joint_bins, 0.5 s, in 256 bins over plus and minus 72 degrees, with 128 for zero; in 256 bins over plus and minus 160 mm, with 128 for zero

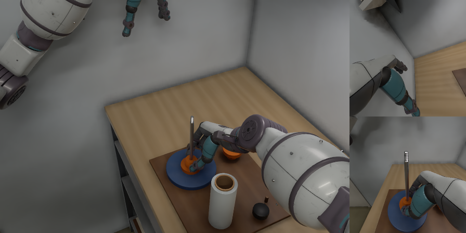R joints 106 35 -101 94 116 -36 -4, 666 73 56, -42 31 -85, 58 81 0, 19, tips 22 31 153, 23 85 154, 9 56 79. L joints 79 42 -17 106 46 -106 24, 762 347 341, 0 0 -100, -100 0 0, 119, tips 21 13 152, 30 -130 154, 6 -130 154. Torso joints 454. Camera 192 -350 767, 52 54 -66, 71 -70 -2

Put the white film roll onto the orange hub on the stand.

138 133 129 131 133 121 126 72 127 119 128 127 136 128 128 128 134 128 128 128 128 128 128 128 255 128 128 128 128 128 128 128 128 128 128
